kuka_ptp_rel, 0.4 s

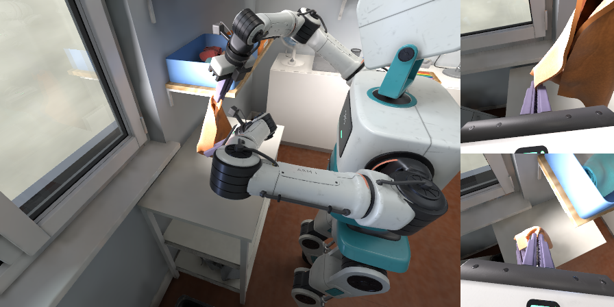R joints 121 12 -92 82 -89 101 99, 532 -62 1183, 43 -21 -88, -51 -86 -5, 4. L joints 99 15 -107 110 -138 81 105, 555 12 992, 77 -1 -64, -2 -100 0, 3. Torso joints 375. Base. Camera 254 578 1545, 27 -70 -66, -94 -34 -2

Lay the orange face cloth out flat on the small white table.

R: PTP_REL {A1 -0.18, A2 1.48, A3 -0.39, A4 4.31, A5 -2.96, A6 -2.43, A7 -12.09}
R: GRIP(0.0)
L: PTP_REL {A1 3.91, A2 11.78, A3 -0.70, A4 7.04, A5 1.06, A6 -11.84, A7 -11.72}
L: GRIP(0.0)
